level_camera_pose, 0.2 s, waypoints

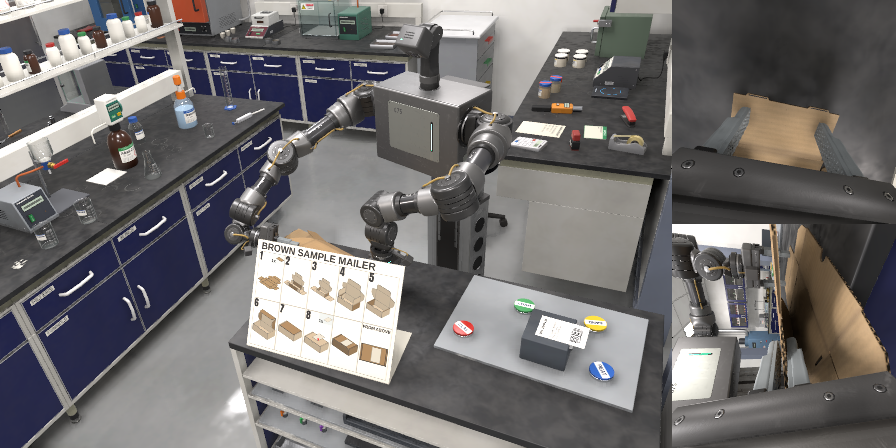R -233 1048 1513, 94 15 -30, -22 95 -23, 9. L 48 1090 1322, 0 100 0, -73 0 -69, 80. Base. Camera 1995, -5 54 84, 100 9 0
R442762628594515470478595477009 L512773581500600500427500431080 B500500500

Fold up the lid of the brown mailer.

R442762628594515470477595477006 L512773581500600501427501432080 B500500499
